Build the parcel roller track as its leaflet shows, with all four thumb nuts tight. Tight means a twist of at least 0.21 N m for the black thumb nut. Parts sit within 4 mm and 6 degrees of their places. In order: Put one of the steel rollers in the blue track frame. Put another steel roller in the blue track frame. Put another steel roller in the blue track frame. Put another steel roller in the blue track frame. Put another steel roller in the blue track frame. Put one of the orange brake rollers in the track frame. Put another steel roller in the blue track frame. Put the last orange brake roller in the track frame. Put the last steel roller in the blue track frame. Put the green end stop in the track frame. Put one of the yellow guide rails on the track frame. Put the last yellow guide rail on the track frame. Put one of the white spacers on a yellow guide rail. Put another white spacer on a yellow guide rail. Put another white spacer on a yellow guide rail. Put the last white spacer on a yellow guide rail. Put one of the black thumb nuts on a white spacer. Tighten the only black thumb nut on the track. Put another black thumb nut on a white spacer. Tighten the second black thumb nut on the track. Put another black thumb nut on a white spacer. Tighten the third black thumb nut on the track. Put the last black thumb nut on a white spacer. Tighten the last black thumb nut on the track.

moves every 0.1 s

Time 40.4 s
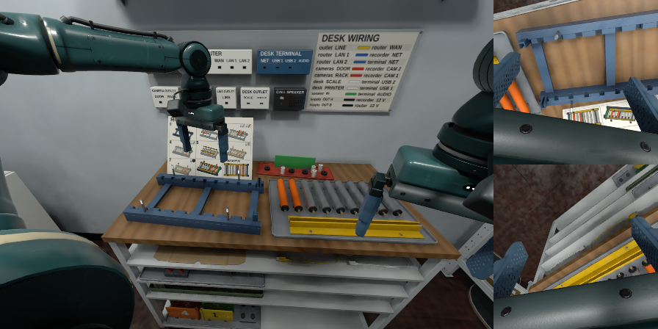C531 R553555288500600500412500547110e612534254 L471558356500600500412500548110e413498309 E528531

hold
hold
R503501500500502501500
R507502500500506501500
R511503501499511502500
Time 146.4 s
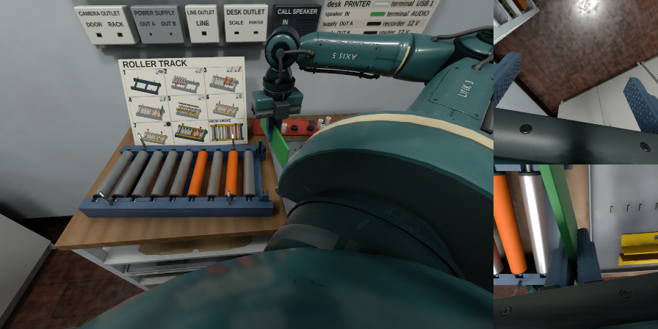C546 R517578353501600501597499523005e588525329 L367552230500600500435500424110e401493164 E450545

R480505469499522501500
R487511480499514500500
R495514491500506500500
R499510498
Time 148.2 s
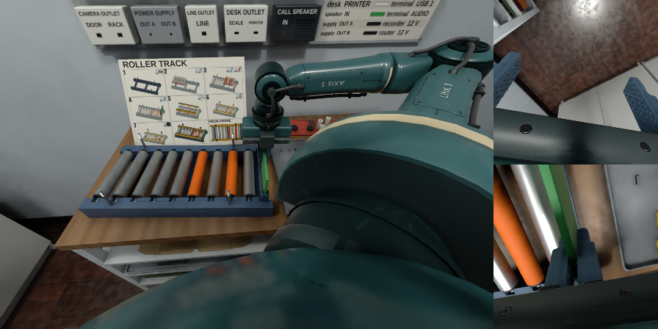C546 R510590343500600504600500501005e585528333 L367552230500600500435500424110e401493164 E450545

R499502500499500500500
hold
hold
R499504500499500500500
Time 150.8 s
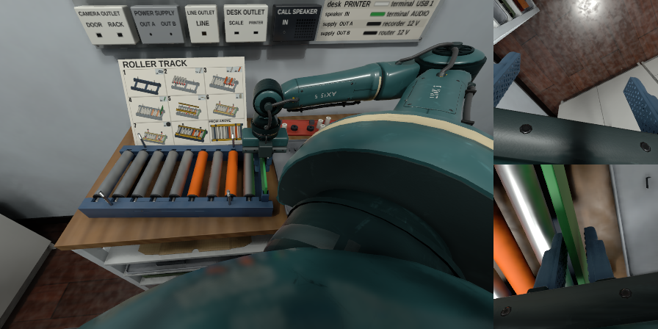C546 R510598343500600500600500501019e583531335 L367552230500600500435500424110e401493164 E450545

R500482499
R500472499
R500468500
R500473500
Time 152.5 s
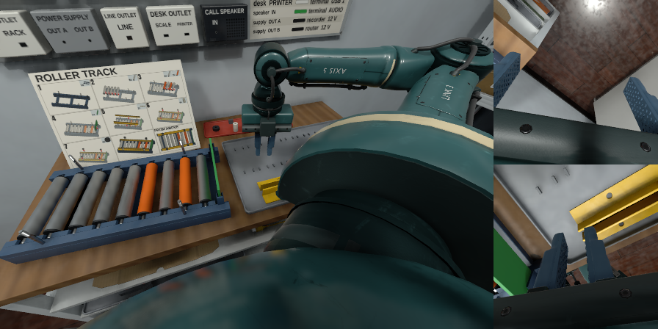C546 R510582343500600500600500501019e584529333 L367552230500600500435500424110e401493164 E450545

hold
hold
hold
hold
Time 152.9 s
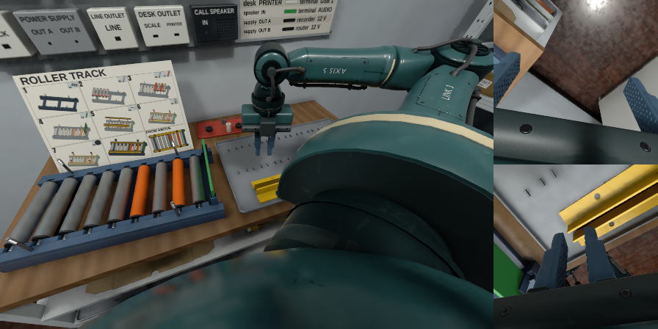C546 R510582343500600500600500501019e585529334 L367552230500600500435500424110e401493164 E450545

hold
hold
hold
E510500
E534499
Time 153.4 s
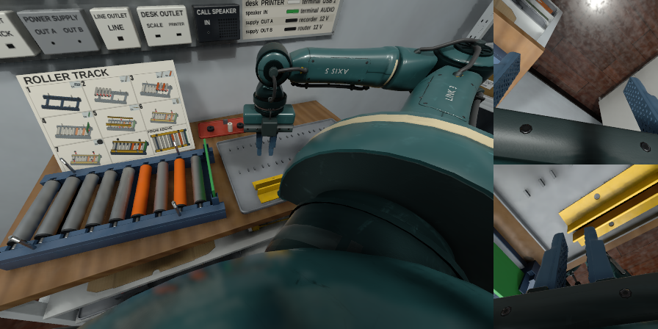C546 R513582343500600500600500499019e587529332 L367552233500600500433500426110e399493166 E452545

E564499
E585499
E586500
E564500
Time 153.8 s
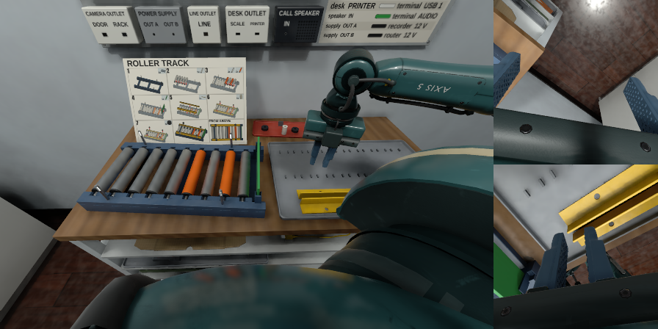C545 R549582332500600500594500466019e615529297 L376552276500600500412500452110e384493202 E471545

hold
hold
hold
hold
hold
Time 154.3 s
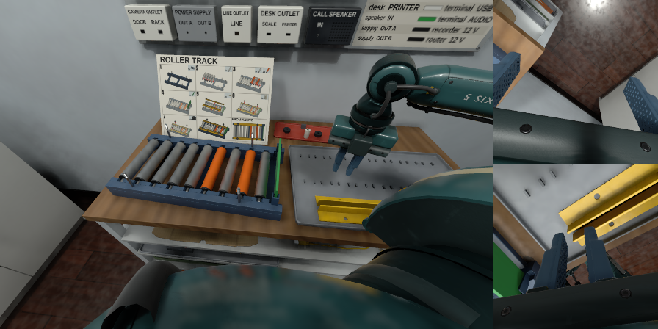C545 R557582327500600500591500458019e620529287 L380552286500600500409500459110e382493212 E476545

hold
R501500500500499500536
R506500499500492500500
R512500497500483500500
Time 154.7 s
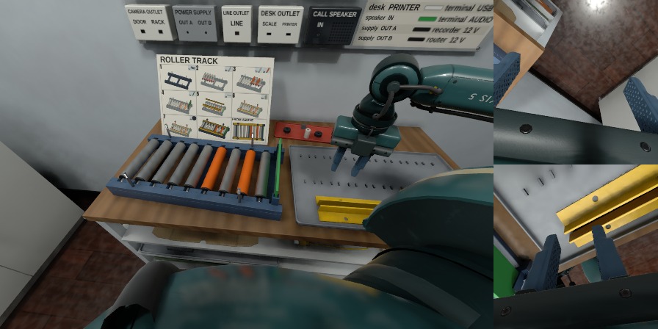C545 R559583327501600500594500466039e621528286 L380552286500600500409500459110e382493212 E476545

R517499496500476500500
R521499495500472500500
R526499494500468500500
R531499492500465500500
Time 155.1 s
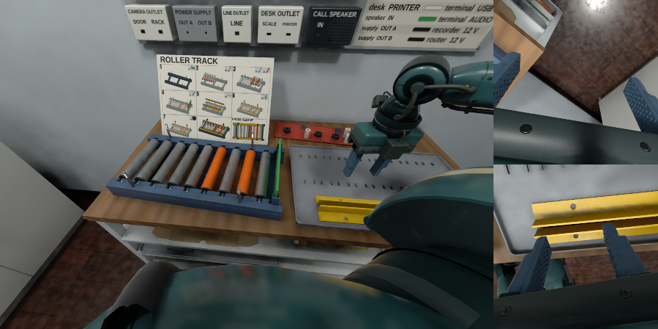C545 R569582325500600500599500510055e622518274 L380552287500600500409500459110e382493212 E476545

R535499491500462500500
R537499492500461500500e500490464
R538499492500461500500e499494467
R538499492500461500500e499497469
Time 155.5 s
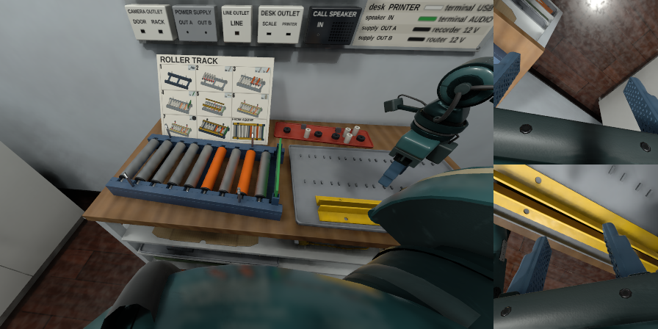C545 R585582321500600500577500563055e622513258 L380552287500600500409500459110e382493212 E476545

R535500492500462499500e499500474
R532500492500463499500
R527500493499466499500
R522500494499469500500
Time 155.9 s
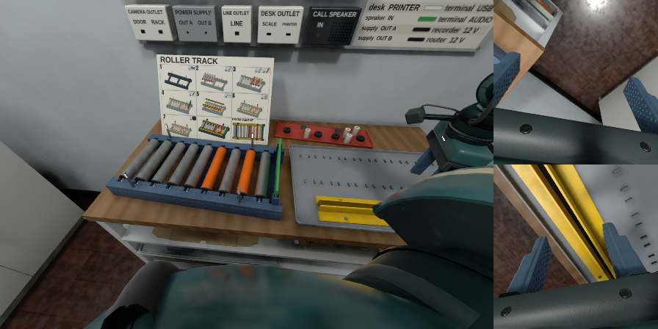C545 R597582318500600500539500592055e622513248 L380552287500600500409500459110e382493212 E476545

R517500496500474500500
R513500497500479500500
R507500498500488500500
hold
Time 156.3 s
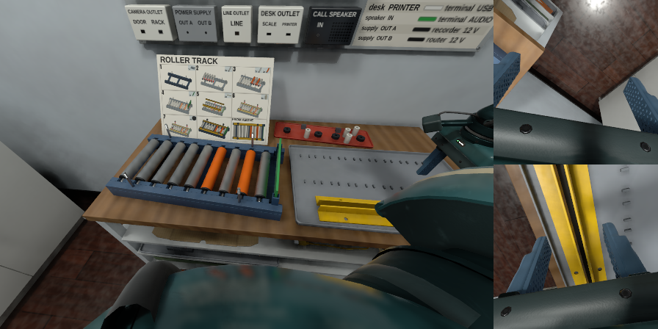C545 R603582317499600500509500600055e621514245 L380552287500600500409500459110e382493212 E476545

hold
R499500501500500499500
hold
R500500500
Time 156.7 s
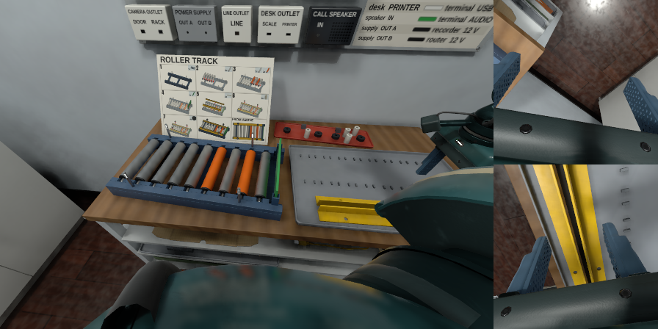C545 R603582317500600500509500600055e621514245 L380552287500600500409500459110e382493212 E476545

R500501499500500500460
R500507499500500500460
R500516500500500500460
R500527500500500501463
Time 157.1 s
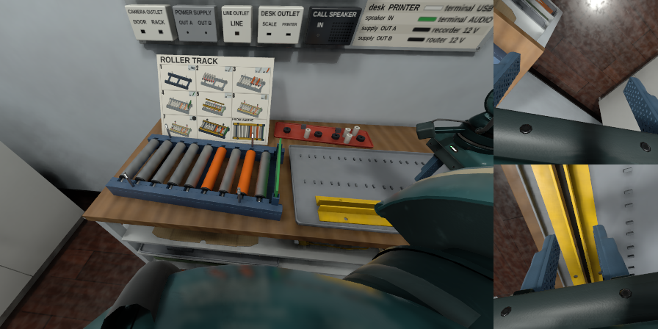C545 R603587317500600500509500600032e622514246 L380552287500600500409500459110e382493212 E476545

R501534500e504507506
R500533500e504508509
R500529500e503505509
R500525499e502504509
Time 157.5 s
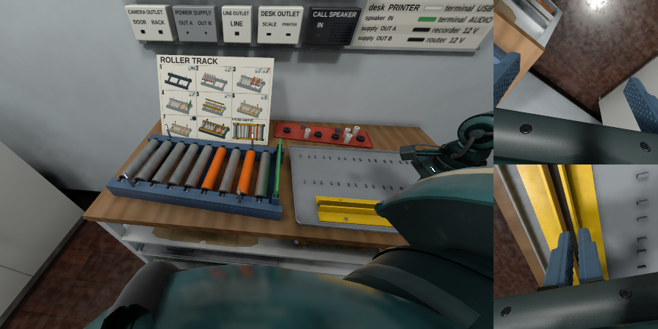C545 R603601317499600500509500600008e623517250 L380552287500600500409500459110e382493212 E476545

R500521499
R500517500
R500514500
R500509500
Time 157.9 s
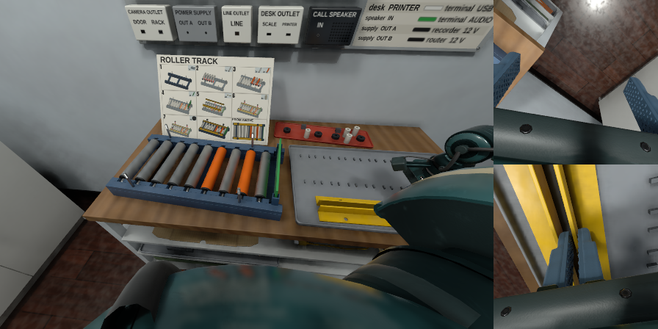C545 R603608316500600500509500600007e624518253 L380552287500600500409500459110e382493212 E476545

hold
hold
R500499500500500500492
R500500500
hold
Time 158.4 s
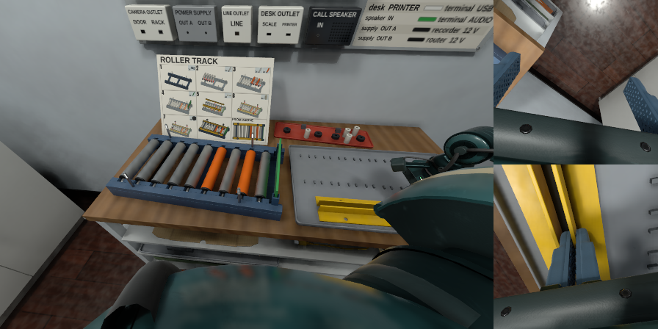C545 R603608316500600500509500600004e624518253 L380552287500600500409500459110e382493212 E476545

hold
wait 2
R500491500
R500479500
R500463500
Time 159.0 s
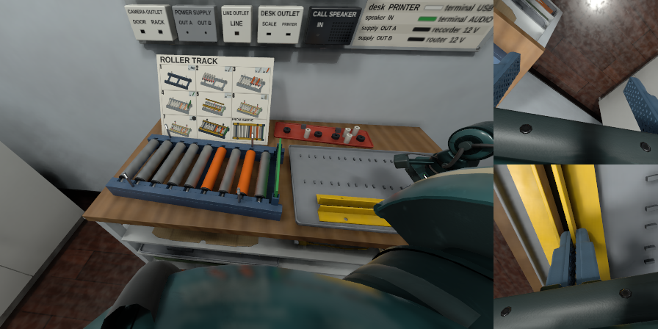C545 R603604316500600500509500600004e623517251 L380552286500600500409500459110e382493212 E476545

R498451501e496495483
R490444504e497496490
R479446509e500497503
R462463517500501500500e503500525
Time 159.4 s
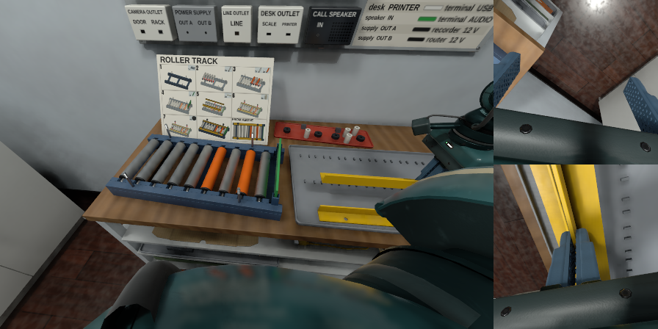C545 R598581318500600500509500600004e622515248 L380552287500600500409500459110e382493212 E476545

R447483523500501500500e506509546
R440494525
R439498526
R441500525500501501500
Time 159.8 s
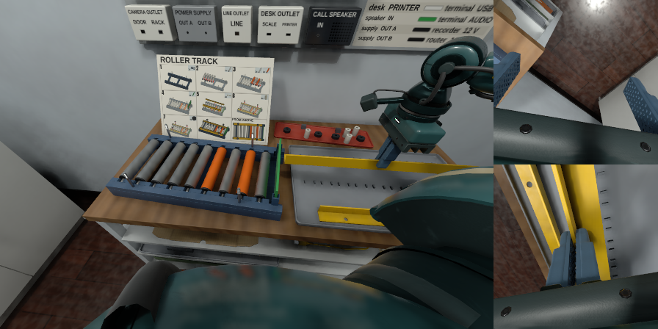C545 R574577329501600500510500599004e623522272 L380552287500600500409500459110e382493212 E476545

R442500525
R443500525500501501500
R441500525e459553570
R440500525501501501500e451535561
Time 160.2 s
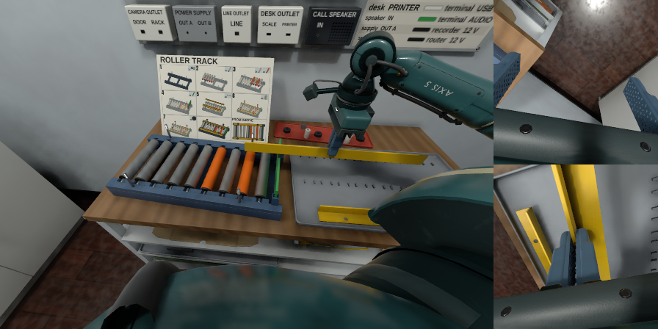C545 R549577340500600499513501599004e611545304 L380552286500600500409500459110e382493212 E476545

R439499525e449514552
R439500524e449499544
R439500524e450487537
R438501525500500501500e449477532
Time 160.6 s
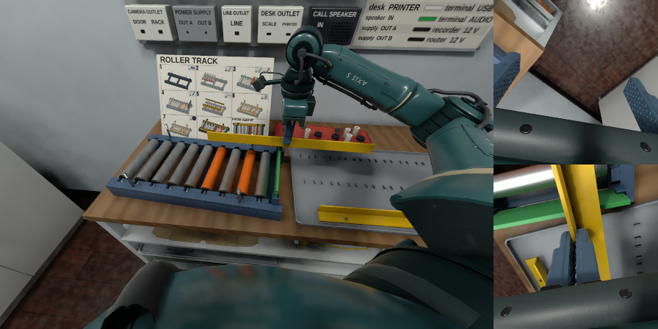C545 R522577350500600499513500599004e588546325 L380552287500600500409500459110e382493212 E476545

R439500526501501501500e446480527
R439500526501501501500e442489522
R438501525e438494517
R438501526501501501500e437494511
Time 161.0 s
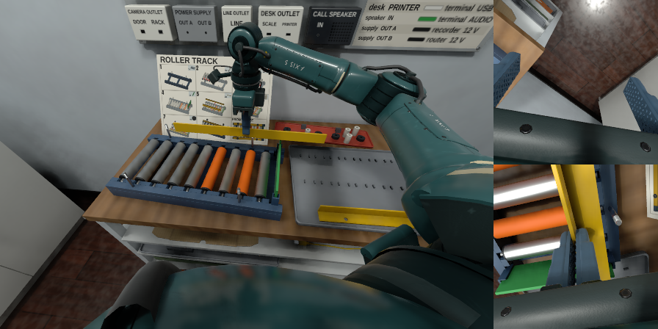C545 R495577362501600499515501599004e563540335 L380552286500600500409500459110e382493212 E476545

R440501526
R444500524
R451501522
R465505516501500501500
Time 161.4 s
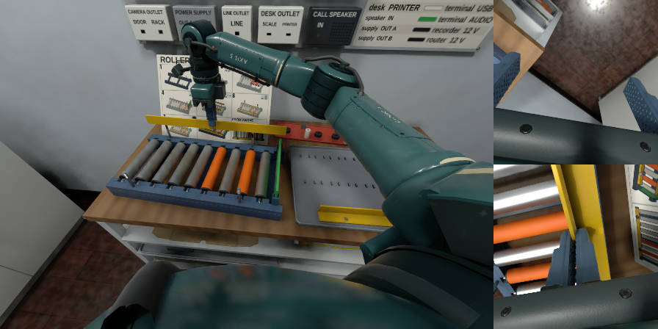C545 R471577372501600500516500599004e534537334 L380552287500600500409500459110e382493212 E476545

R480510509
R492509505
R498504503500500501500
hold
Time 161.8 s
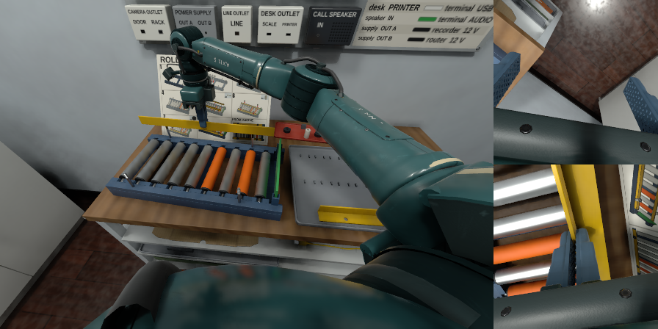C545 R465580374500600500516500599004e527537333 L380552286500600500409500459110e382493212 E476545

hold
R502502499
R503504499
R502505500
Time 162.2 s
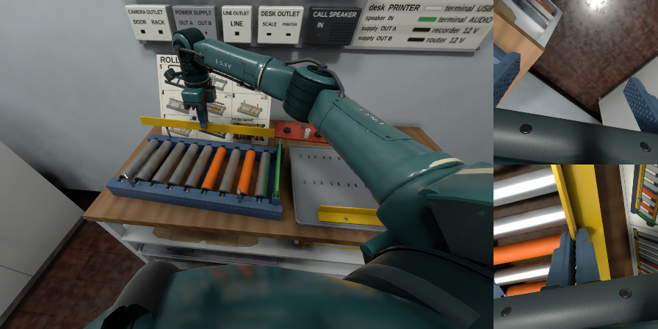C545 R466582374500600500517500599004e528538333 L380552287500600500409500459110e382493212 E476545

R500505500
R500505500
R500504500
R500502500
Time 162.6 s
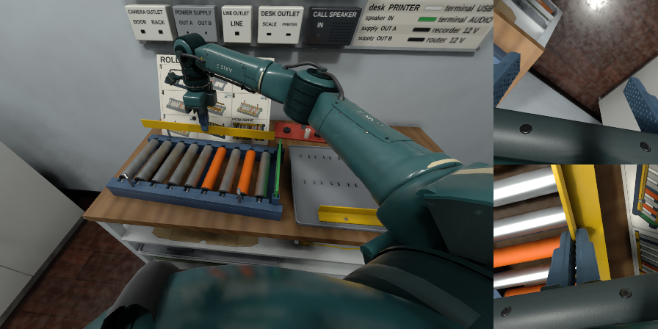C545 R466584374500600500516500599004e529539333 L380552287500600500409500459110e382493212 E476545

hold
hold
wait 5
R500507500
R500515500
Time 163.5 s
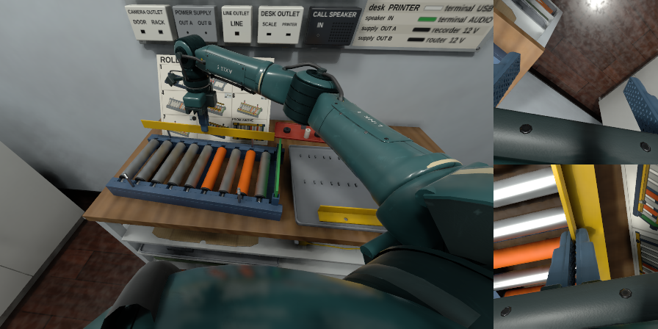C545 R466585374500600500516500599004e529540333 L380552287500600500409500459110e382493212 E476545

R501521501
R501521501
R500519500
R500514500
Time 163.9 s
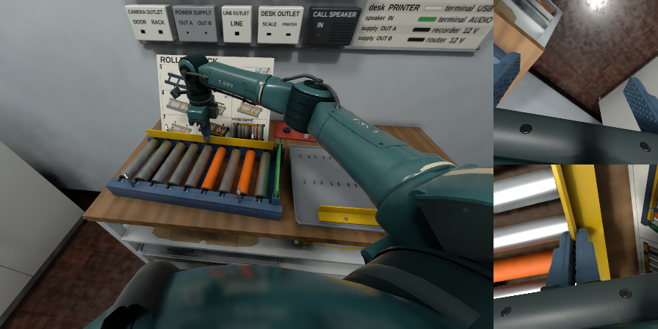C545 R466595375500600500516500599004e529544333 L380552287500600500409500459110e382493212 E476545

R500507500
hold
hold
R500500500500501500514
